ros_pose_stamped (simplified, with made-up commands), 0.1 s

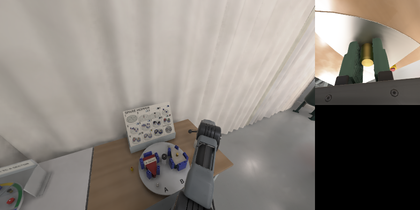R 435 -447 879, 0 0 -100, 88 -48 0, 18. Base. Camera 23 131 1644, 78 -33 -54, -39 -92 0
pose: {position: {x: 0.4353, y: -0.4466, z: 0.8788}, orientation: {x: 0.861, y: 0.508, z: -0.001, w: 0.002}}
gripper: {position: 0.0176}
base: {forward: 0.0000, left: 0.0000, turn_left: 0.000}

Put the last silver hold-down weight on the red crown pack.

pose: {position: {x: 0.4342, y: -0.4158, z: 0.9227}, orientation: {x: 0.826, y: 0.564, z: -0.001, w: 0.002}}
gripper: {position: 0.0095}
base: {forward: -0.0001, left: 0.0000, turn_left: 0.000}
